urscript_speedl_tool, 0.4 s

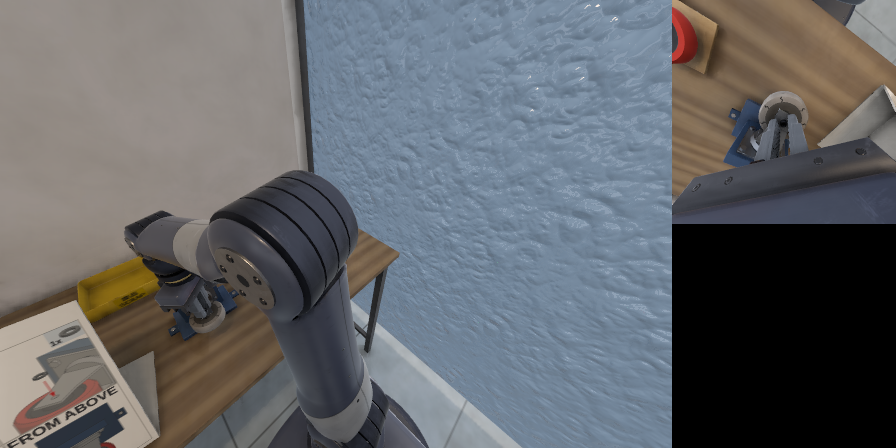R -313 476 297, -1 100 0, 0 0 -100, 15. Base. Camera 585, 0 61 79, 100 0 0

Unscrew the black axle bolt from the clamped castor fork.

speedl(in_tool([0.001, 0.000, 0.000, 0.00, 0.00, 0.59]), a=5)
rq_move(255)
set_base([0.000, 0.000, 0.000])
